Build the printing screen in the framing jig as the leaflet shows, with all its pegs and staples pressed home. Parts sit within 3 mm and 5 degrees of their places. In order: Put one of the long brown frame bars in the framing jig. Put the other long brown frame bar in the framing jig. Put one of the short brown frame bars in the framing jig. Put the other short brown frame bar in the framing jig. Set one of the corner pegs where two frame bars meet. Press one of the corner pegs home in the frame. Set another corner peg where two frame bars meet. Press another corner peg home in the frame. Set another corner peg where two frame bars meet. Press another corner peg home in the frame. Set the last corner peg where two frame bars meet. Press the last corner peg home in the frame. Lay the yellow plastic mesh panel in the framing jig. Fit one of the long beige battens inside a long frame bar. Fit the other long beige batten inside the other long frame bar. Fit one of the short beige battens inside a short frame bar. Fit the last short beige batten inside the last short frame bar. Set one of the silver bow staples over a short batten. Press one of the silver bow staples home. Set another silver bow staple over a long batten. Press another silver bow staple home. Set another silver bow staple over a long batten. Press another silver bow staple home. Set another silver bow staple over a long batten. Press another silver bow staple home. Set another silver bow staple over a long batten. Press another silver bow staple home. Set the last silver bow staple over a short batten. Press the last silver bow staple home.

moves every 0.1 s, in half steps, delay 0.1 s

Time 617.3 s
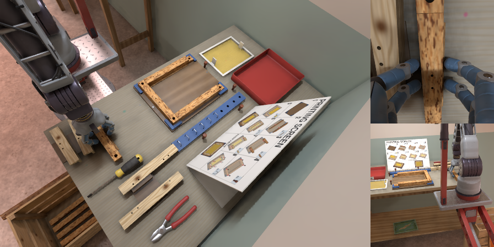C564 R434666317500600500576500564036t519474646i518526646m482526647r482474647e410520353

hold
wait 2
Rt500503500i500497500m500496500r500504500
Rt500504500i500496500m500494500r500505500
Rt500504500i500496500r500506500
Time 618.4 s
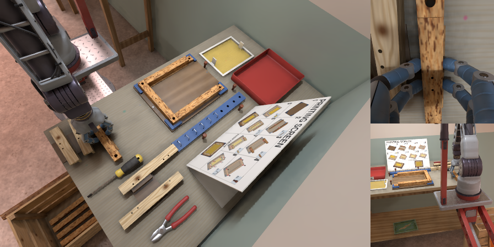C564 R434666317500600500576500564025t519480646i518520646m482520646r482480646e410520353

Rt500533482i500455471m500454470r500547470
Rm500454470
Ri500455471
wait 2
R500484500
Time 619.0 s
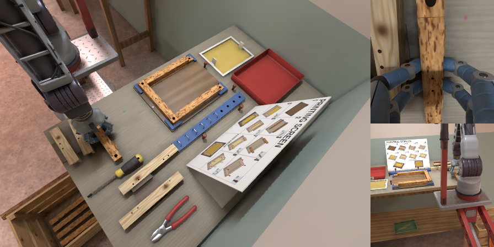C564 R434666317500600500576500564023t519481645i518520646m482520646r482481646e410520353

R500464500
R500444500
R504434502500502500500
R515438510500512500500
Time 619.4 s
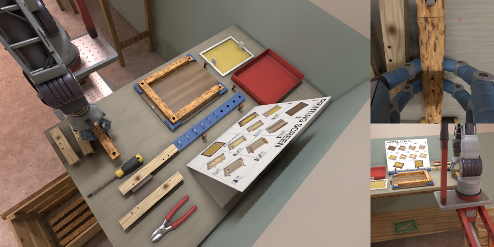C564 R434656317500600500577500564023t519481645i518520646m482520646r482481646e405515361

R529454518500524500500
R537474524500532500500
R541488529500536500500
R542496531500538500500
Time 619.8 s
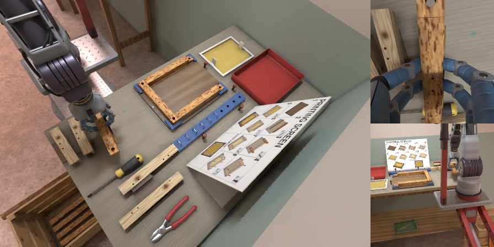C564 R441649322500600500589500546023t519481645i518520646m482520646r482481646e404513367

R542498531501538498500
R542498531501538498500
R543496529500538500500
R546496529500538500500
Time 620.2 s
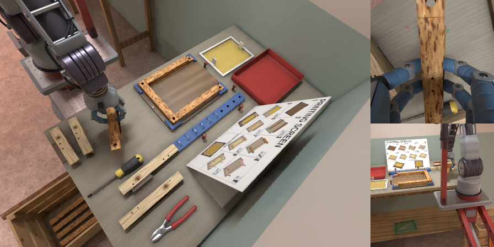C564 R450649329500600500598500520023t519481645i518520646m482520646r482481646e408513370

R546496529501538498500
R544498532501538498500
R543498534500538500500
R543498534502536501500
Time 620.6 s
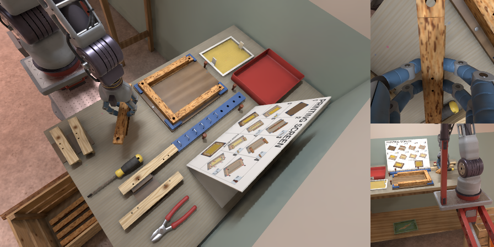C564 R460649335500600500600500492023t519481645i518520646m482520646r482481646e411514372

R544498532501536498500
R546498533501538498500
R549496532500538500500
R547496531500538500500
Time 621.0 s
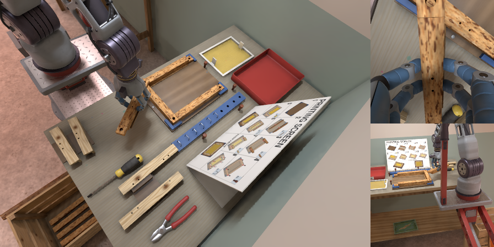C564 R470648342500600500594500466023t519481645i518520646m482520646r482481646e416515374

R544498532500538500500
R544498532501538498500
R544498532501538498500
R546498533500538500500
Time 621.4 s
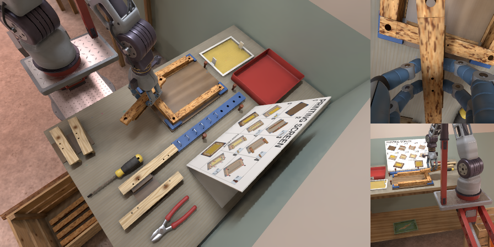C564 R479648349500600500581500441023t519481645i518520646m482520646r482481646e421516376

R548500534500538500500
R548500534500538500500
R546498533500538500500
R544498532500538500500
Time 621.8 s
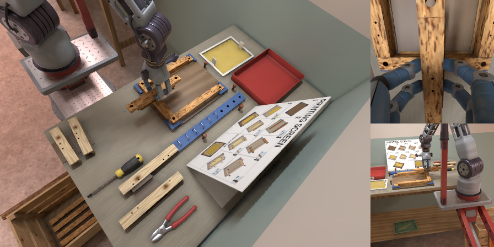C564 R489648356500600500561500421023t519481645i518520646m482520646r482481646e427518379

R544496532501538498500
R544498532501536498500
R547500531500536500500
R547500531500538500500
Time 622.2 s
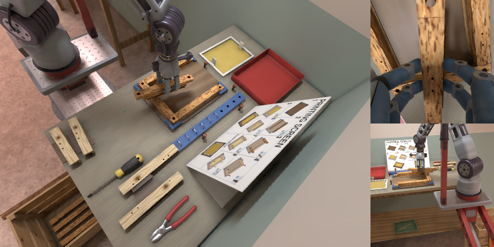C564 R498647363500600500538500407023t519481645i518520646m482520646r482481646e432520381

R546498533500538500500
R544500532501538498500
R544502532501538498500
R543504534500538500500
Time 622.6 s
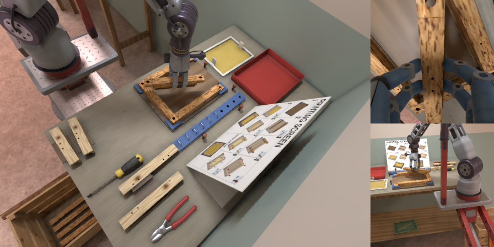C564 R508648369500600500510500401023t519481645i518520646m482520646r482481646e438523384

R542504536500538500500
R543504534500538500500
R544502532501538498500
R544502532501536498500
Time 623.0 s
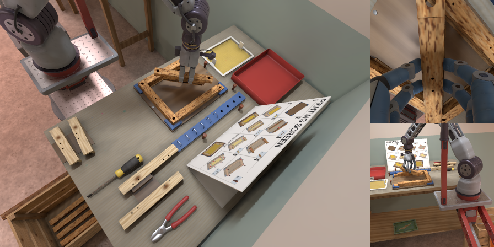C564 R517649377500600500482500402023t519481645i518520646m482520646r482481646e444527387

R542500531500538500500
R541500533500538500500i500455470
R543500534500538500500
R543502534500536500500
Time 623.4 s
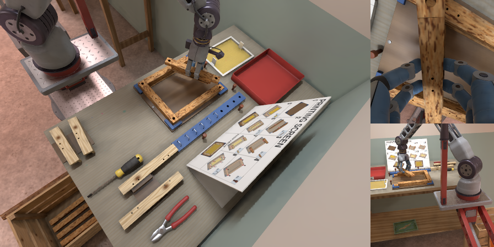C564 R526649384500600500456500410023t519481645i518520646m482520646r482481646e449531390

R542504536502536501500
R540502532501536498500
R537500528500534500500
R534502525500530500500
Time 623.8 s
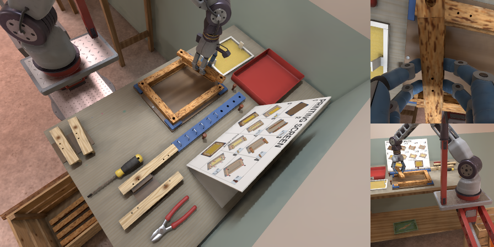C564 R535649390500600500434500425023t519481645i518520646m482520646r482481646e455536393

R529506522500526500500
R520518517501518498500
R515526510501510498500
R507530504500504500500
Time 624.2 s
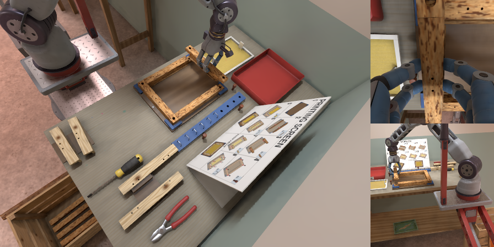C564 R539653394500600500424501435023t519481645i518520646m482520646r482481646e459540395

R503520499
R499510497
hold
R500500500
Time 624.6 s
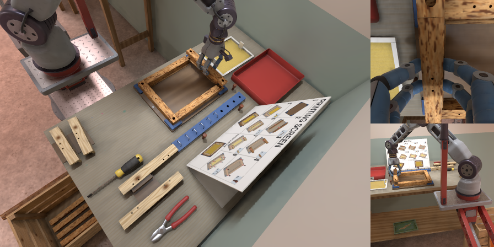C564 R540656394500600500424500435023t519481645i518520646m482520646r482481646e460542395

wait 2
R500504500
R500510500
R500512500
R499510502
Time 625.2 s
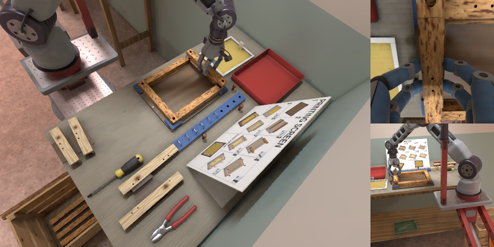C564 R540657394500600500424500435023t519481645i518520646m482520646r482481646e461542395

R499508502
R499508502
R500506500
hold
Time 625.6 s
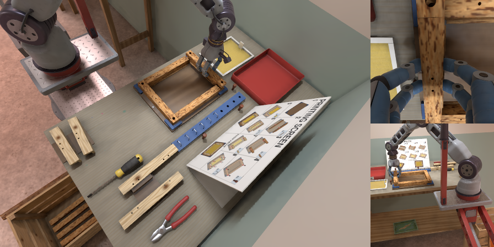C564 R540659394500600500424500435023t519481645i518520646m482520646r482481646e462543395

hold
hold
R500502500
R500504500500502500500
R500506500
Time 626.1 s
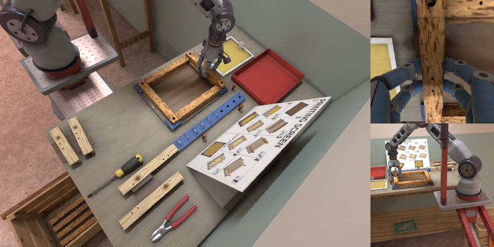C564 R540660394500600500424500435023t519481645i518520646m482520646r482481646e462543395

R500504500
R498504499
R498504499
R500506500
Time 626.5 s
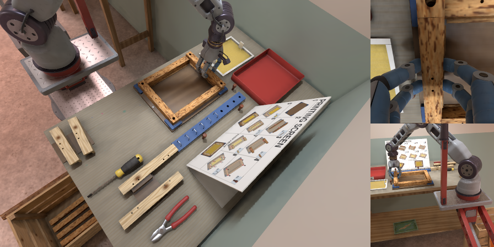C564 R540661394500600500424500435023t519481645i518520646m482520646r482481646e462544395

R501506503
R501506503
R500504500
R500502500
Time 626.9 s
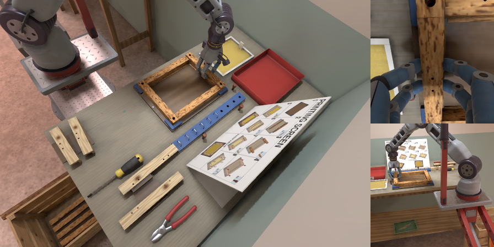C564 R540662394500600500424500435023t519481645i518520646m482520646r482481646e463544395

hold
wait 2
R500502500
R500504500
R500506500
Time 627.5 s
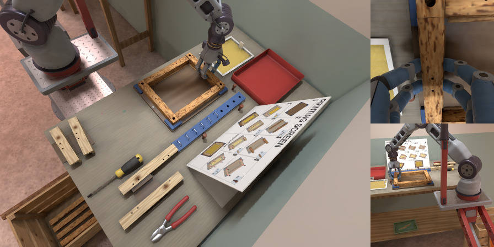C564 R540663394500600500424500435023t519481645i518520646m482520646r482481646e463545395

R500504500
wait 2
R500500500t499525488i501463480m501463481r501536481
Rt500509497i500486495m500486496r500514496
Rt501500500i500500501m500500501r500500501
Rt500499500i500501500m500501500r500499500
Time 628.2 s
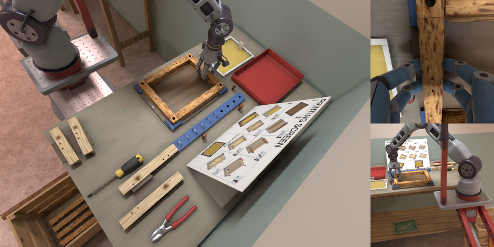C564 R540663394500600500424500436027t519479646i518522647m482521647r482479647e463545395

hold
Rt500500499i500500499m500500499r500500499
Rt500498499i500502499m500502499r500498499
Rt500497500i500503500m500503500r500497500
Rm500502500r500498500
Rm500502500r500497500
hold
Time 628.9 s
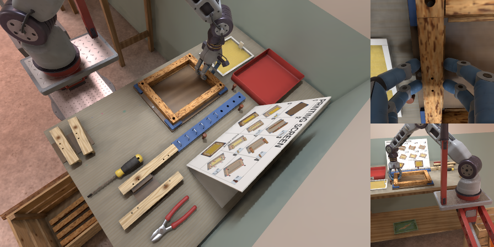C564 R540664394500600500424500436033t519475646i518525646m482525646r482475646e463545395

Rt500499500i500501500
Rt500499501
Rt500499501m500501501
Ri500501501
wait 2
R500486500
R500468500
R499448502500498500500
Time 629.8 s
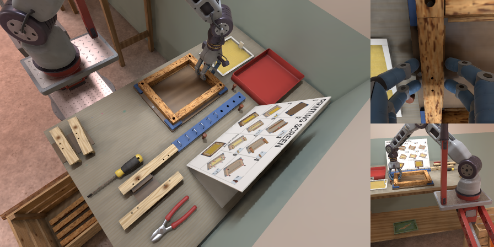C564 R540662394500600500424500436036t519474647i518527647m482527647r482474646e462543395

R499442502500494500500
R499452506500482500500
R500472509499470502500
R501484512499464502500
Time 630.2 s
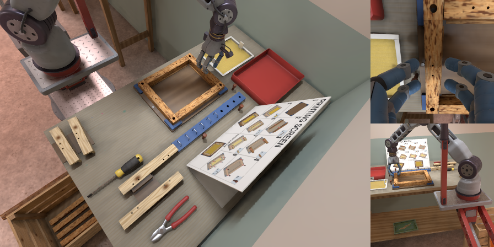C564 R539651395500600500430500429036t519474647i518527647m482527647r482474646e458539395

R502490513500464500500
R501494512500464500500
R501496512500464500500
R501496512500464500500
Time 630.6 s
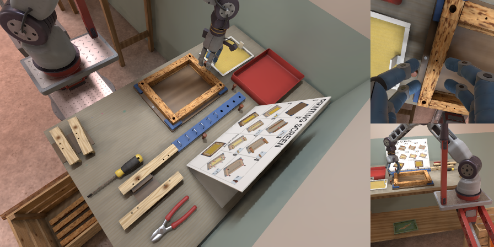C564 R540649398500600500451500413036t519474647i518527647m482527647r482474646e458539397

R501496512502464501500
R501494512502464501500
R501494512500464500500
R501494512500464500500
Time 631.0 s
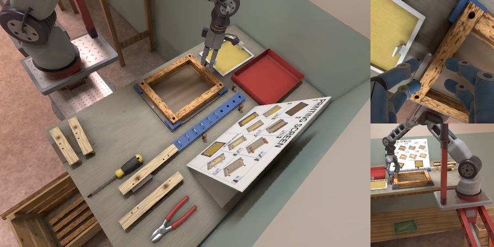C564 R540648400500600501475500403036t519474647i518527647m482527647r482474646e458539398

R499496511500464500500
R501496512500464500500
R500494513500464500500
R500494513500464500500
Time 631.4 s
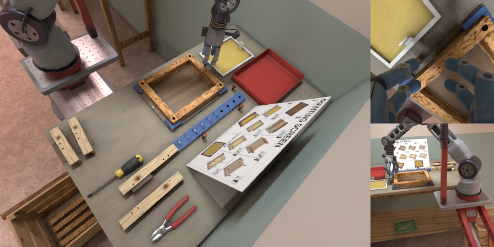C564 R540647403500600500502500400036t519474647i518527647m482527647r482474646e457539399

R501494512501464498500
R501496512500464500500
R501494512500464500500
R501494512500464500500
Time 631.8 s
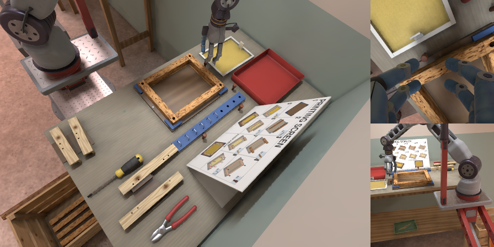C564 R540646405500600500528500404036t519474647i518527647m482527647r482474646e457538400

R501492512500466500500
R501494512500468500500
R501494512500470500500
R500496509500474500500
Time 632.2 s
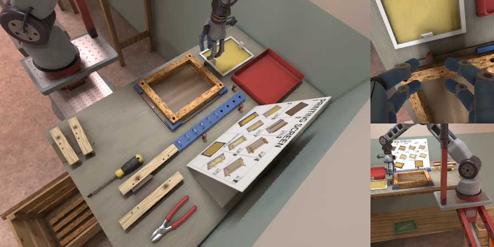C564 R540645408500600500551500414036t519474647i518527647m482527647r482474646e457538401

R501496507500478500500
R500498504500484500500
R503498504500488500500
hold
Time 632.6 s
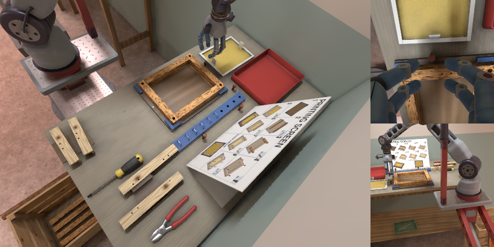C564 R540644409500600500563500422036t519474647i518527647m482527647r482474646e456538402

hold
hold
Rt499497500i500502500m500502500r500497501
R500500500500498500500t499486504i500514503m500514503r500486504
Rt500471504i500531503m500531503r500469504
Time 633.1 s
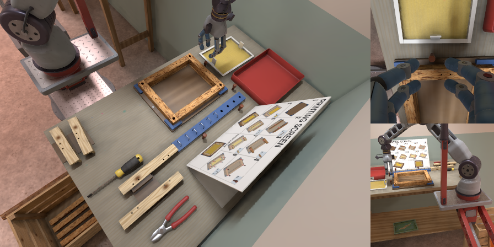C564 R540644409500600500564500423040t518472647i518528647m482528647r482472647e457538402

Rt500464501i500540500m500540500r500460500
Rt500470496i500533496m500533496r500467496
Rt500480496
Rt500490497
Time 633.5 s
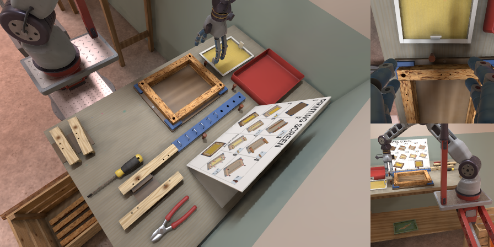C564 R540644409500600500565500424122t518432648i518570648m482570648r482430648e457538402

hold
Rt500500499i500501500m500501500
R498504499t500509500i500496500m500496500r500503500
R499508497t500512500i500492500m500492500r500507500
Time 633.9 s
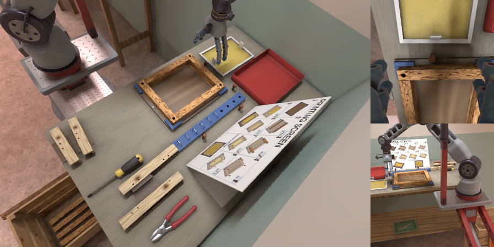C564 R540644409500600500565500424126t518426646i518574646m482574646r482426647e457538402

R499512497t500512500i500490500m500490500r500510500
R498514499t500508500i500490500m500490500r500510500
R498514499t500506500i500490500m500490500r500510500
R498512499t500504500i500490500m500490500r500510500
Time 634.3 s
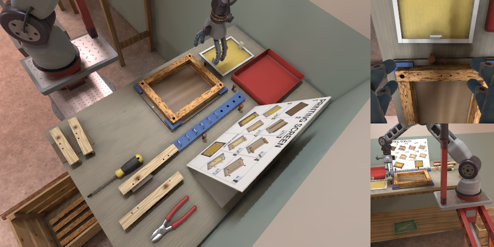C564 R540646409500600500565500424104t518441647i518561647m482561647r482439647e457539402

R499512497t500504500i500489500m500489500r500511500
R499514497t500505500i500489500m500489500r500511500
R501516498t500507500i500489500m500489500r500511500
R501514498t500508500i500489500m500489500r500511500
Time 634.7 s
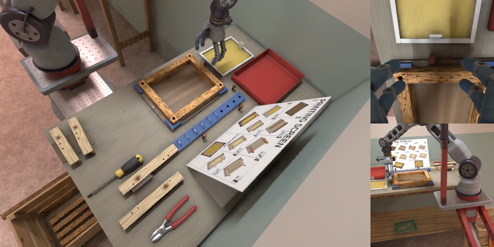C564 R540649408500600500565500424084t518447647i518548647m482548647r482452647e458540402

R499514497t500508500i500489500m500489500r500511500
R498514499t500508500i500488500m500488500r500512500
R498514499t500508500i500488500m500488500r500512500
R498514499t500508500i500488500m500488500r500512500
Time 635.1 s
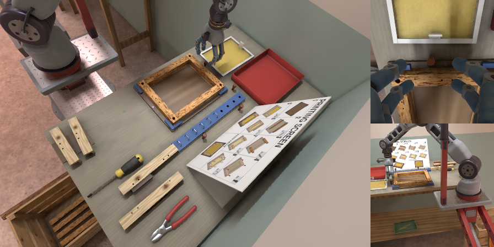C564 R540652408500600500565500424060t518458647i518534647m482534647r482465647e459541402

R499510497t500509500i500495500m500495500r500505500
Rt500510500i500495500m500495500r500505500
Rt500511500i500497500m500497500r500504500
Rt500503500i500494499m500494499r500506499
